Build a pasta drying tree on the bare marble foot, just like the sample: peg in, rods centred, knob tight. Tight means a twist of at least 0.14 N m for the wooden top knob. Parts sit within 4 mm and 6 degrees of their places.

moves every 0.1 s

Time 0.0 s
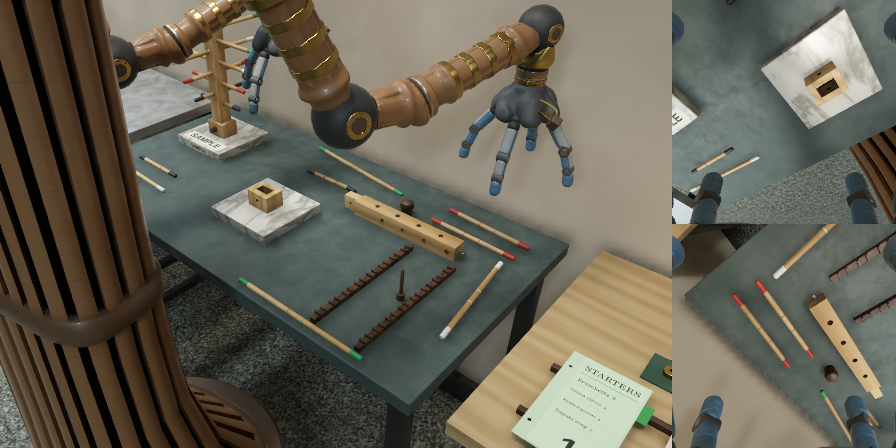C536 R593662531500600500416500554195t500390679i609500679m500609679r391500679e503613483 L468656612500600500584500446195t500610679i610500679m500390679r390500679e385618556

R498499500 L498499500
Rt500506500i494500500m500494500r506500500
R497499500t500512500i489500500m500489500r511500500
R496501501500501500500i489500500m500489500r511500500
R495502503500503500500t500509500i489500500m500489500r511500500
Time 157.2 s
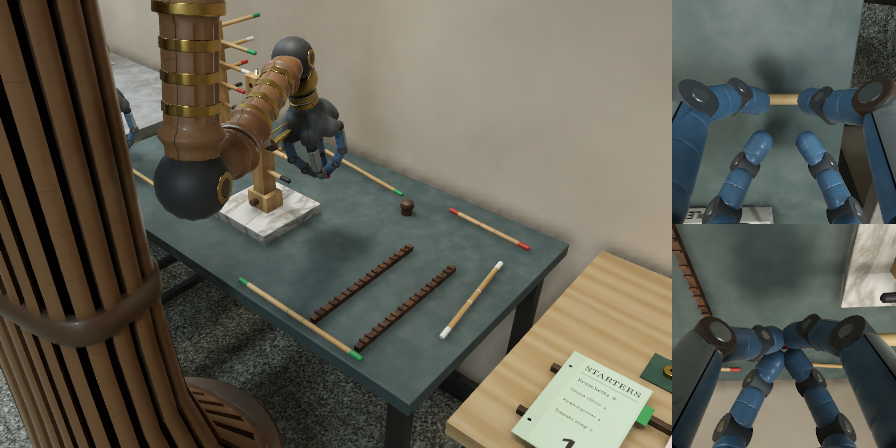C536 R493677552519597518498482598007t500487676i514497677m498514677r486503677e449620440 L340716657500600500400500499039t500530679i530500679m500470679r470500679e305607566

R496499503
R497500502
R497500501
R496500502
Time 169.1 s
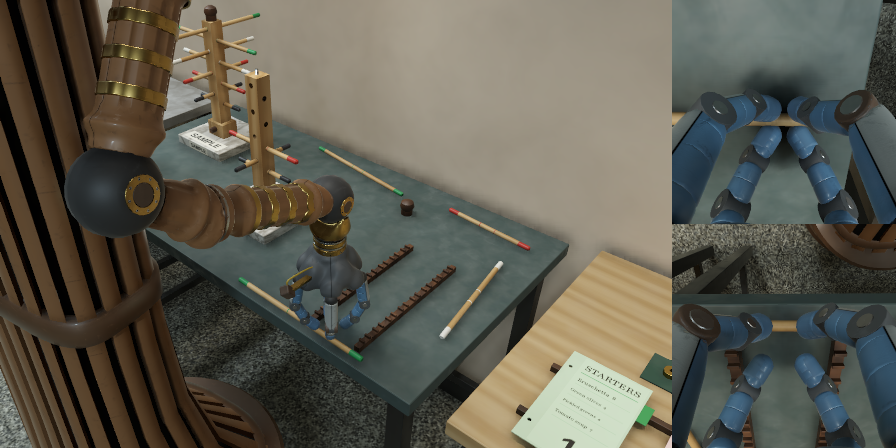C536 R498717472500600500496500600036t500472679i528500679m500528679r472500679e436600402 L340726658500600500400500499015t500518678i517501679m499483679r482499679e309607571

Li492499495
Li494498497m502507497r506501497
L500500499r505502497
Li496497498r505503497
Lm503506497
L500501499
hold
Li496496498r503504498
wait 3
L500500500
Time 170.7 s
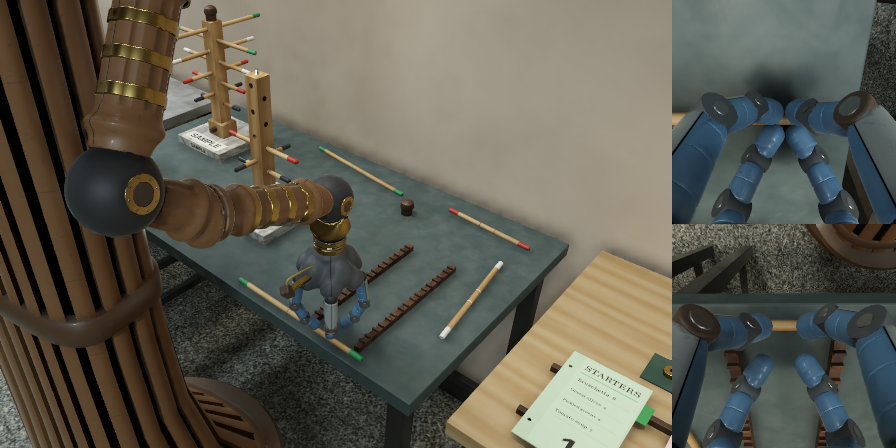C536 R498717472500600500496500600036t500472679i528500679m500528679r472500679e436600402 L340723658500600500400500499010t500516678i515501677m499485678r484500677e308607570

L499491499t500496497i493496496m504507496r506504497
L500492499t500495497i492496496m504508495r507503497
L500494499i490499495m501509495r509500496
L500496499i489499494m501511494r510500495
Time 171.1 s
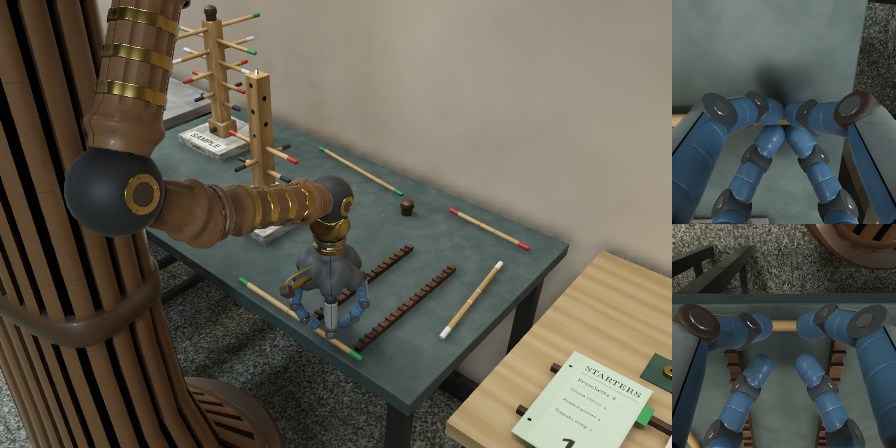C536 R498717472500600500496500600036t500472679i528500679m500528679r472500679e436600402 L340721658500600500400500499009t500514676i514501677m498486677r485499677e307607569

Lt500495497i488499493m501512493r511500494
Lt500495497
Lr510501494
hold
hold
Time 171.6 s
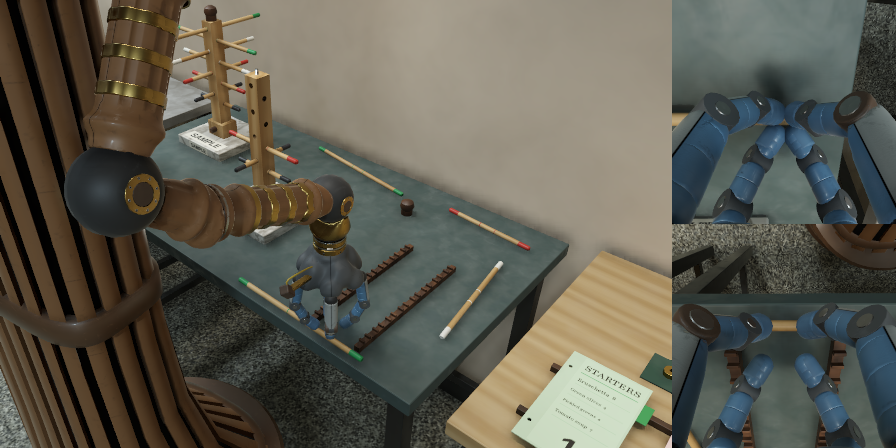C536 R498717472500600500496500600036t500472679i528500679m500528679r472500679e436600402 L340721658500600500400500499007t500514676i514502677m497486677r486499677e307606569

L502498498
L503496497
L504493495
L505490494
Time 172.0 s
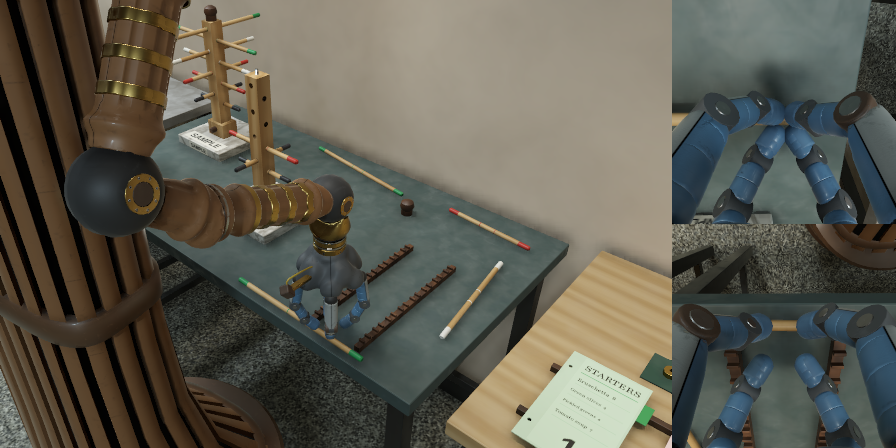C536 R498717472500600500496500600036t500472679i528500679m500528679r472500679e436600402 L341719657500600500400500499007t500514676i514502677m497486677r486499677e306607568

L507487492
L509484489
L512481488501500499500
L513479487
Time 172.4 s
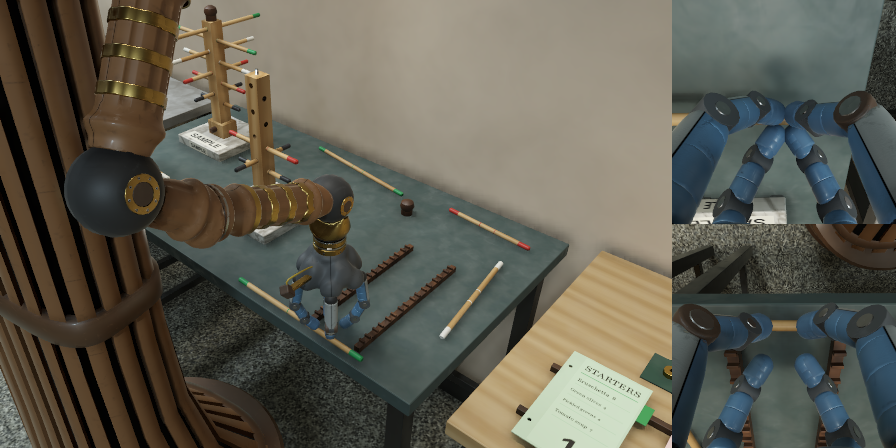C536 R498717472500600500496500600036t500472679i528500679m500528679r472500679e436600402 L345711652501600502400501499007t500514676i514502677m497486677r486499677e304607563

L514476486501500498500
L515475487502500498500
L515474486502500498500
L516474485502500497500
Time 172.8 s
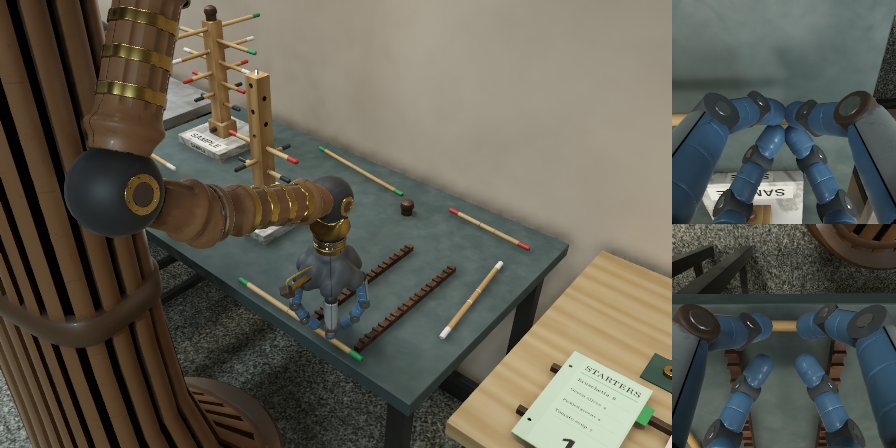C536 R498717472500600500496500600036t500472679i528500679m500528679r472500679e436600402 L352700647504600505400504499007t500514676i514502677m497486677r486498677e301608555

L518474484502500497500
L520475484502500497500
L521476485502500496500
L521476486502500496500
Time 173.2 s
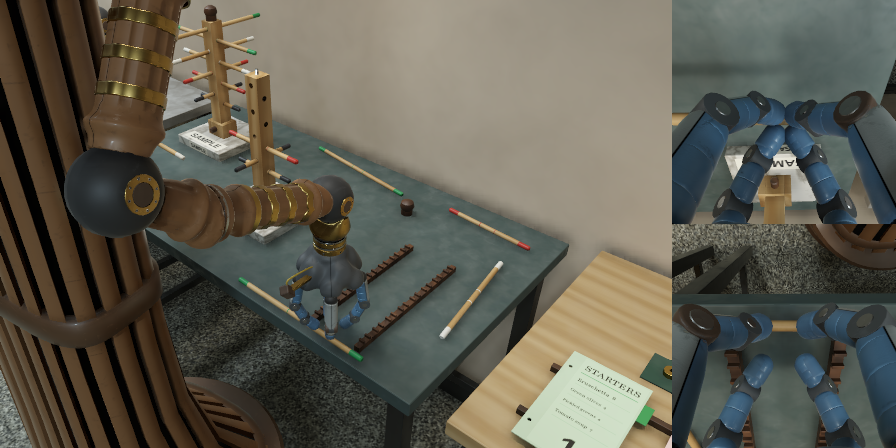C536 R498717472500600500496500600036t500472679i528500679m500528679r472500679e436600402 L361689640509599510400509499007t500514676i514502677m497486677r486498677e299608547

L520476487503500497500
L518476488503500497500
L520476488503500496500
L523476489503500496500
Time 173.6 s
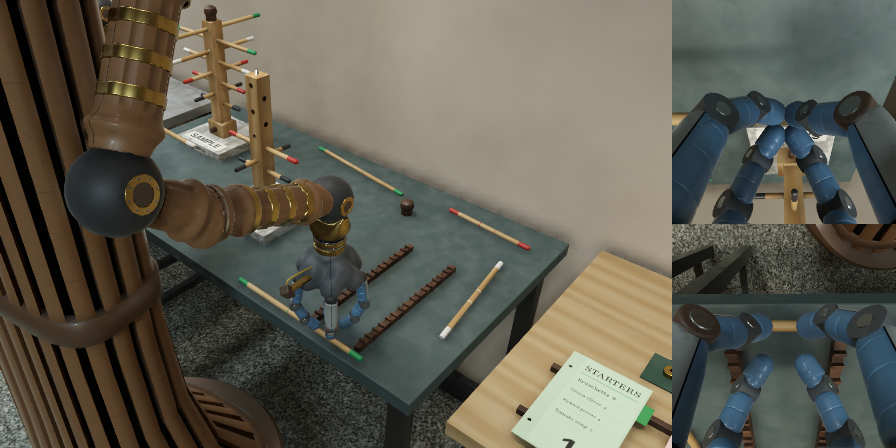C536 R498717472500600500496500600036t500472679i528500679m500528679r472500679e436600402 L370679635514598515401514500007t500514676i514502677m497486677r486498677e297607542

L525478491503500496500
L526480493504500496500
L528481494504500496500
L529482495503500496500
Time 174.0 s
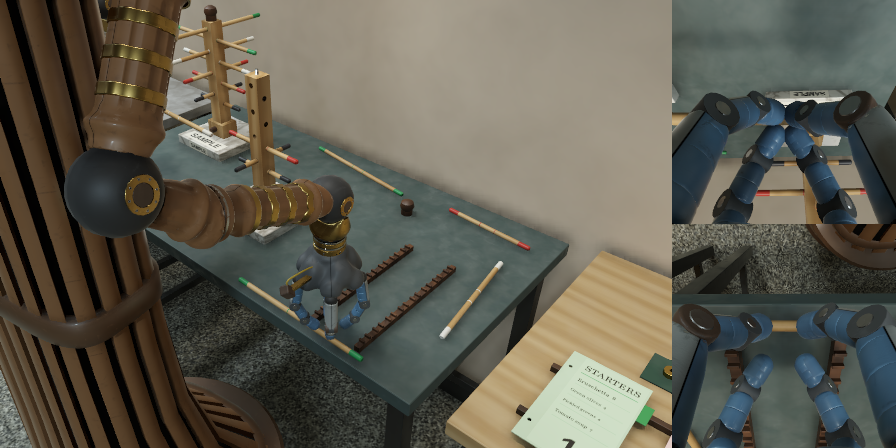C536 R498717472500600500496500600036t500472679i528500679m500528679r472500679e436600402 L382670632519596521402519500007t500514676i514502677m497486677r486498677e299609540

L529484496503500496500
L529485497503500497500
L529486499502500498500
L528488500501500498500
